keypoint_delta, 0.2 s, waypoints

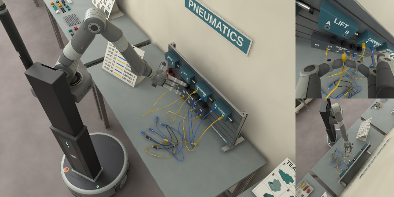R 141 1235 1147, 78 63 2, 43 -50 -75, 6, tips 0 -18 159, 30 105 172, 0 11 161, -30 94 177. Base. Camera 1515, -2 76 64, 100 2 0

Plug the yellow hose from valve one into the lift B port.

R529501515499500500496505509t500521485i500502498m500467473r500500500 B500500500
